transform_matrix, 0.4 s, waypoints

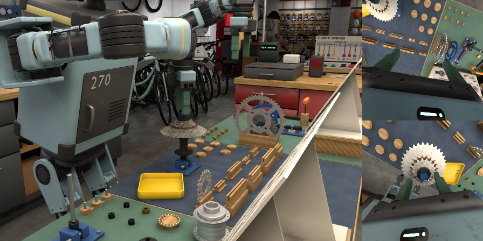R 349 29 203, 0 0 -100, 70 -72 0, 56. L 464 238 358, 0 0 -100, 0 100 0, 110. Camera 833 -931 451, -44 86 -26, 89 45 0
right matrix: 0.718 0.696 -0.004 0.349 0.696 -0.718 -0.002 0.029 -0.004 -0.001 -1.000 0.203; gripper: 0.056
left matrix: -1.000 0.000 0.000 0.464 0.000 1.000 0.000 0.238 0.000 0.000 -1.000 0.358; gripper: 0.110

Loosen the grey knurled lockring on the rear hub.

right matrix: 0.898 0.439 -0.004 0.350 0.439 -0.898 0.000 0.030 -0.004 -0.001 -1.000 0.199; gripper: 0.050
